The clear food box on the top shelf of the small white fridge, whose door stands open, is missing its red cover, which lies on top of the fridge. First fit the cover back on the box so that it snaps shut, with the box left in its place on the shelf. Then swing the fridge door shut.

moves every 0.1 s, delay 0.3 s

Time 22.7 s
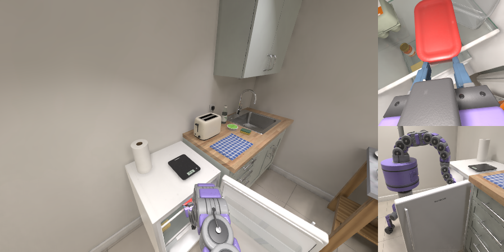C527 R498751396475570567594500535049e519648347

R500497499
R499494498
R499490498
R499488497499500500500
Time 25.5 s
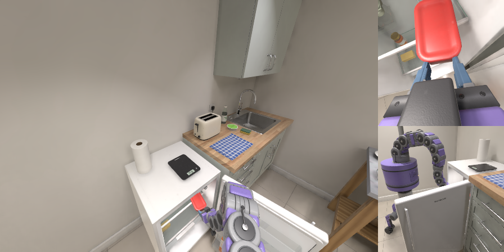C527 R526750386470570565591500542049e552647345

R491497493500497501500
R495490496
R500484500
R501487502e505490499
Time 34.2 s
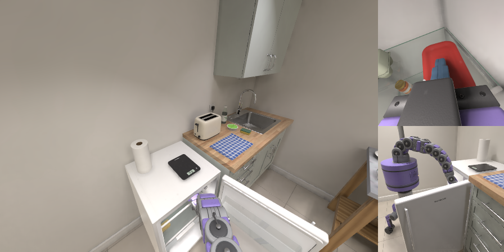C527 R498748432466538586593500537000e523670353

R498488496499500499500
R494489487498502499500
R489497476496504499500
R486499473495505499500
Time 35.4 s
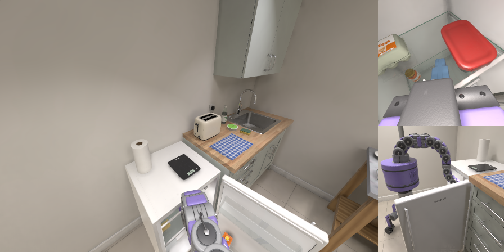C527 R486748411478550584597500525000e504658345

hold
hold
hold
R500492499500500500540
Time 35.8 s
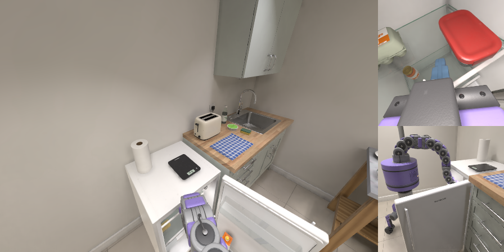C527 R487753410479551583597500525000e503663345

R499484499500500500540
R499481500500500500540
R499483501500499500540
R502487507500498502540
R507492514500496503540
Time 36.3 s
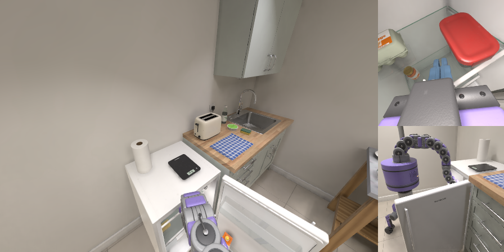C527 R487749410479551583597500525014e503658345

R510495517500495505540
R511496518501494506540
R511496519501494505540
R512495520501494505500
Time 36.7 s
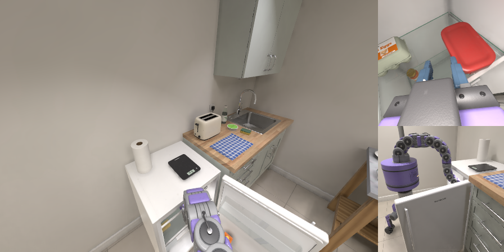C527 R488744413475550583596502528045e508655347

R512495519500494506500
R511495520500494506500
R511495521501494506500
R512496520501494506500
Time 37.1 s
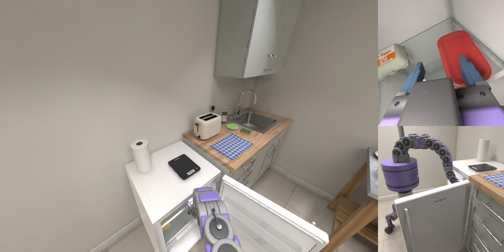C527 R493744423463547580593510537086e523658353

R512496519501494505500
R510495518501494505500
R508499515
R505501514
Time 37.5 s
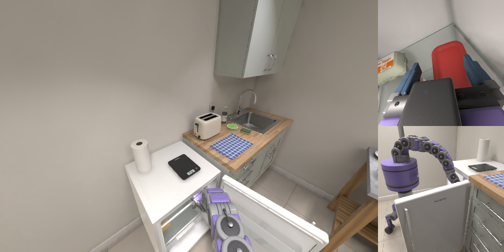C527 R497743431454543577588517544094e532662356

R502505509
R500510502
R499511498
R498508498
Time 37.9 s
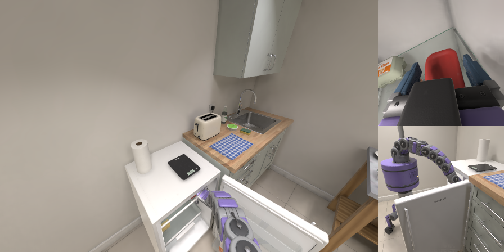C527 R500743440448541575585520549094e540671357

R496505494500499500500
R494502491
R493500491500499500500
R491499492
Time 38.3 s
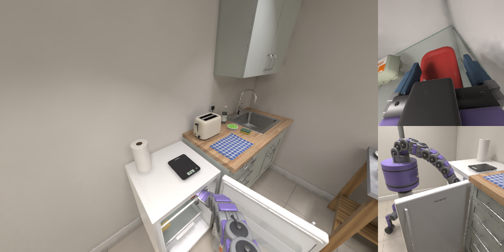C527 R499747439448541575585520548094e540675356

R491498492
R492496492500499500500
R496491495501499500500
R500486498501500499500
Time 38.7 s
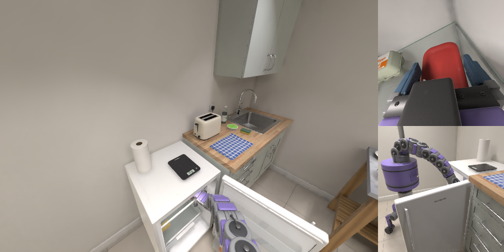C527 R496749436447541574584520550094e537674355

R502484500501501498500
R500485498501502498500
R492492490500504497500
R484498481500505495500
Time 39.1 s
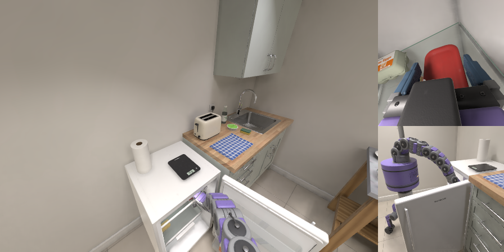C527 R494746434447540574584519550094e536670356

R480502475500505494500
R480501475500506494500
R481502475499506495500
R479502474500506495500
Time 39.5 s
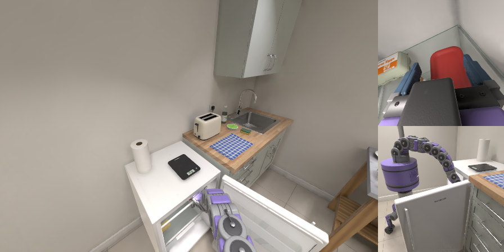C527 R491742430453542577588514546094e528662355

R480503474500506495500
R481503474499506494500
R482502475499505495500
R484502479500505496500
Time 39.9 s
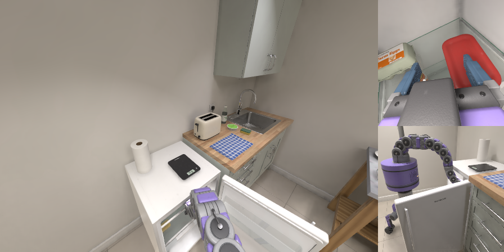C527 R481744417464546581593506537094e508657349

R492509487500503497500
R498515495
R502516499499501500500
R502514500
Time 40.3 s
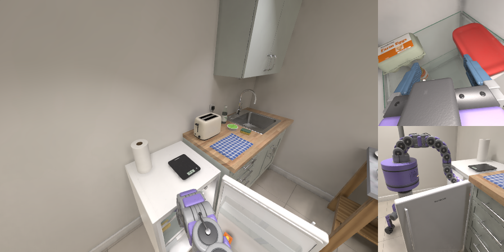C527 R475745408473549583595501531094e496656344

R502508500
hold
hold
R500498499
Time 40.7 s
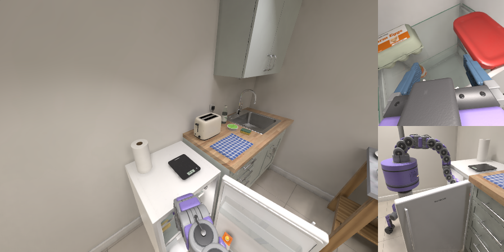C527 R475752407474550583596500530094e495663342

hold
hold
hold
hold
R500498499
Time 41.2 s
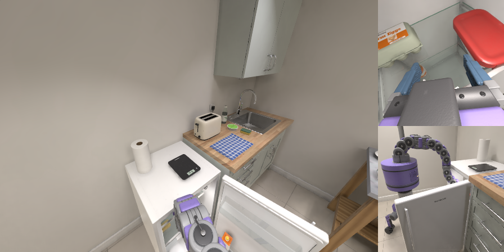C527 R475753407474550583596500530094e495664342

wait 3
R505498502
R510497505500500499500
R513497505
R513496504
R514497504
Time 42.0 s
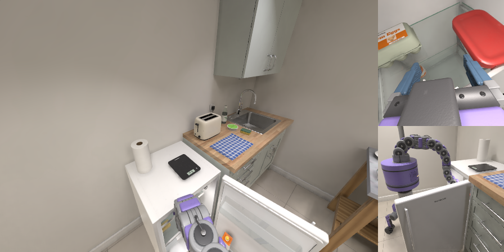C527 R476753408475550583596500529094e495664343

R515497504
R517498503500499500500
R517498503
R516499504
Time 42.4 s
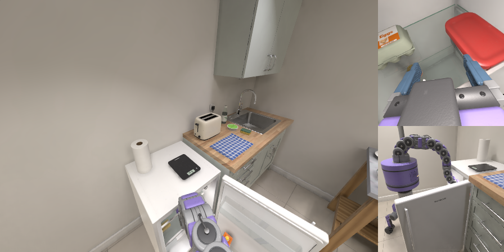C527 R483752410475551583596499529094e502663345

R514499504500499501500
R514499505
R514498506500499500500
R514498506
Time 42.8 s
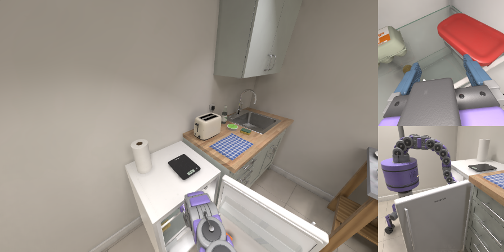C527 R488752412474551582595499531094e507663347

R515498506
R515498507500499500500
R514498508
R512498508
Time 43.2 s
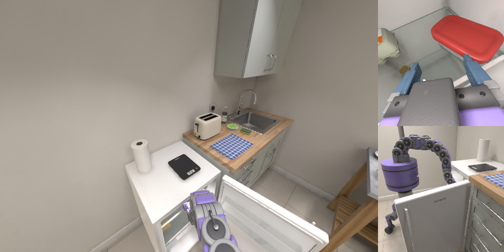C527 R495752415473551582595499532094e516663349

R510498509500499500500
R510498510
R509498510
R506497506
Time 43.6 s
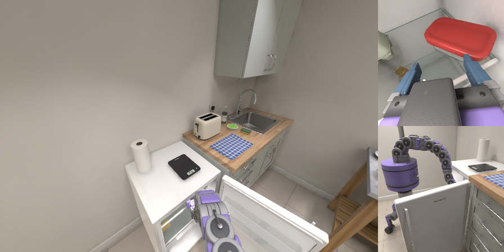C527 R500753419472551581594499533094e521663351

hold
hold
hold
hold
